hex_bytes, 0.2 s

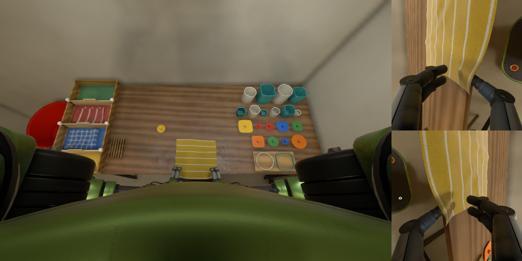R 98 932 94, -17 68 71, 0 -72 69, 35, tips 0 -26 146, 12 26 146, -12 27 146. L -99 932 99, 17 68 71, -1 72 -69, 34, tips 0 26 145, 12 -25 147, -12 -26 146. Base. Head 0 69. Camera 963, 0 93 36, 100 0 0

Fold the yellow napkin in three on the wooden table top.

8027DF7F3800800800C8F8008278008007D97FF8007E17FF8028177FD800800800C8F8007E68008008268008008277FF800800800800800
